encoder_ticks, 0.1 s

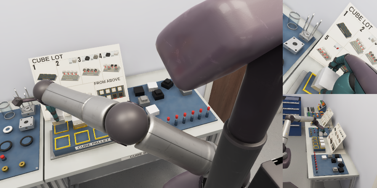R joints -72 53 -43 60 6 50 48, 540 482 933, 0 0 -100, 100 0 0, 45, tips 16 17 124, 23 77 125, 6 76 125, -10 43 56, -22 42 51. Torso joints 586. Base. Camera -199 336 1602, 72 -22 -65, -31 -95 -2
1226,2649,1562,2731,2121,2612,2594,45,16,17,124,23,77,125,6,76,125,-10,43,56,-22,42,51,586,0,0,2048

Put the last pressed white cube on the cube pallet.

1224,2670,1567,2745,2124,2581,2608,30,17,40,119,22,65,123,6,65,122,-10,43,56,-21,42,51,586,0,0,2048
